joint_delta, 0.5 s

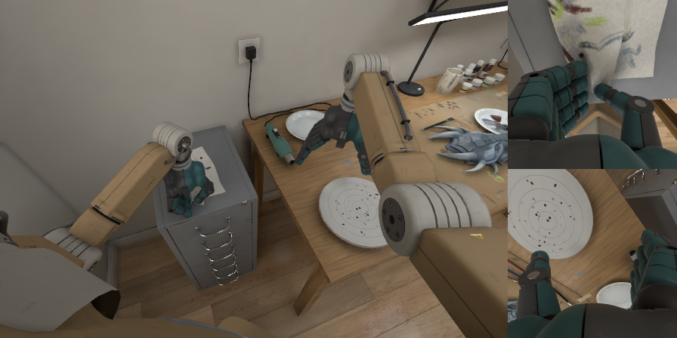R joints 65 -10 44 4 -104 -64, 639 25 164, 0 0 -100, 0 100 0, 156, tips 0 -96 181, 43 93 184, 14 93 184, -14 93 184, -43 93 184. L joints 6 32 102 -148 105 -42, 411 403 16, -1 1 -100, 64 -76 -1, 11, tips 0 18 176, 43 -19 182, 14 -19 182, -14 -19 182, -43 -19 182. Torso joints 533. Camera 95 37 678, 60 27 -75, 42 -91 0

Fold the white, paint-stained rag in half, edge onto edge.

R500500501500499500500 L494506498507492499489t500485495i500510498m500510498r500510498l500510498
